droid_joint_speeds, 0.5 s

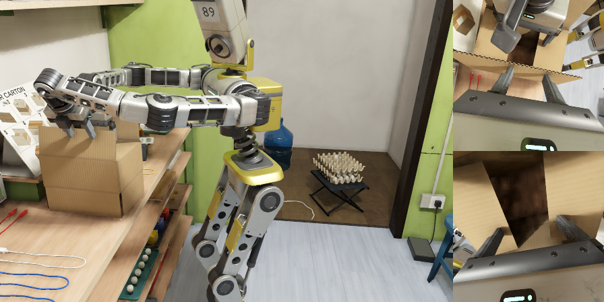R joints 93 14 -86 73 91 -96 -1, 509 -43 204, 0 0 -100, 86 -50 1, 110. L joints 94 13 -73 39 111 -105 -86, 549 72 285, -26 -46 -85, -87 49 0, 60. Torso joints 429. Base. Camera 510 1222 675, -32 -87 -38, -94 34 1

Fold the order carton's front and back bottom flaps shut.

[0.00, 0.00, 0.00, 0.00, 0.00, 0.00, -0.01, 0.00, -0.07, 0.02, 0.05, 0.06, 0.05, 0.04, 0.03, 0.45, 0.000, 0.000, 0.000, 0.000]
